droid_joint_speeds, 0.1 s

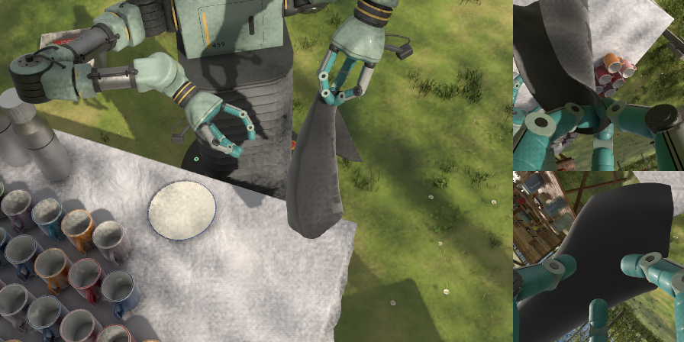R joints 107 45 -97 139 -151 58 121, 479 -31 327, 63 62 -47, -78 50 -38, 45, tips 0 -30 147, 27 15 147, -27 16 147. L joints 143 23 -123 55 -65 100 25, 578 146 558, 31 -40 -86, 87 49 8, 0, tips 0 6 144, -1 -8 143, -8 1 144. Torso joints 277. Camera 1193 -54 1278, -56 4 -83, 15 99 -5

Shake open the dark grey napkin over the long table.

[0.00, 0.00, 0.00, 0.00, 0.00, 0.00, 0.00, 0.68, 0.000, 0.000, 0.000, 0.000, 0.000, 0.000, 0.000, 0.000, 0.000, 0.01, 0.11, 0.02, 0.17, 0.12, -0.26, 0.81, 0.79, 0.000, 0.000, 0.000, 0.000, 0.000, 0.000, 0.000, 0.000, 0.000, 0.000]
